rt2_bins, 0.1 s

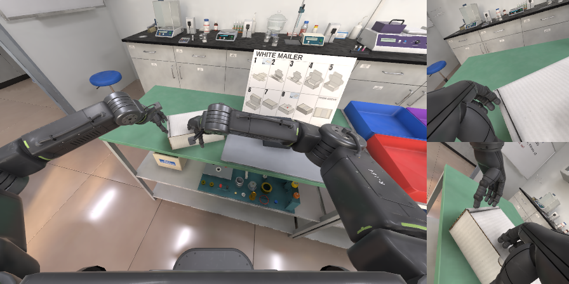R 511 66 877, 14 9 -99, 82 55 17, 81, tips 15 -9 104, 17 88 105, 3 86 106, -10 85 102, -23 80 90. L 565 196 885, 10 -37 -92, -96 -29 1, 61, tips 14 -3 104, 19 -77 105, 4 -76 105, -11 -77 102, -23 -77 91. Base. Head 0 48. Camera 128 1 1269, 67 0 -74, 0 -100 0

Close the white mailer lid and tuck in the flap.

0 128 128 134 128 128 128 0 128 128 128 128 128 128 128 128 128 128 128 128 128 128 128 128 128 128 128 128 128 64 128 128 128 128 128 128 128 128 128 128 128 128 128 128 128 128 128 128 128 128
